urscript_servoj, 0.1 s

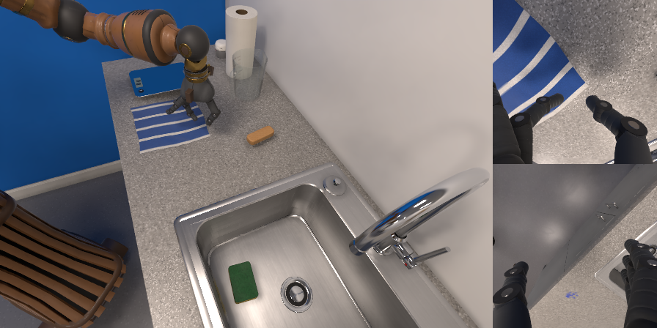R joints 54 0 61 0 -115 -90, 700 -235 1136, 0 0 -100, 0 100 0, 126, tips 0 -75 145, 23 74 147, 0 74 147, -23 74 147. L joints 5 45 92 -135 97 0, 468 503 975, 0 0 -100, 100 -2 0, 30, tips 0 24 145, 23 -102 130, 0 -23 147, -23 -100 132. Torso joints 928. Camera 766 8 1507, -16 58 -80, 93 35 6
servoj([0.9357, -0.0023, 1.0731, -0.0022, -2.0084, -1.5720]) # right
rq_move(0) # right
set_thumb([0.000, -0.075, 0.145]) # right
set_index([0.023, 0.074, 0.147]) # right
set_middle([0.000, 0.074, 0.147]) # right
set_ring([-0.023, 0.074, 0.147]) # right
servoj([0.0927, 0.7832, 1.6081, -2.3561, 1.6863, 0.0044]) # left
rq_move(195) # left
set_thumb([0.000, 0.024, 0.145]) # left
set_index([0.023, -0.102, 0.130]) # left
set_middle([0.000, -0.023, 0.147]) # left
set_ring([-0.023, -0.100, 0.132]) # left
set_torso([0.928])

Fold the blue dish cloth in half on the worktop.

servoj([0.9341, -0.0015, 1.0771, -0.0019, -2.0106, -1.5716]) # right
servoj([0.0863, 0.7910, 1.6087, -2.3483, 1.6796, 0.0036]) # left
set_index([0.023, -0.103, 0.129]) # left
set_middle([0.000, -0.023, 0.146]) # left
set_ring([-0.023, -0.103, 0.129]) # left
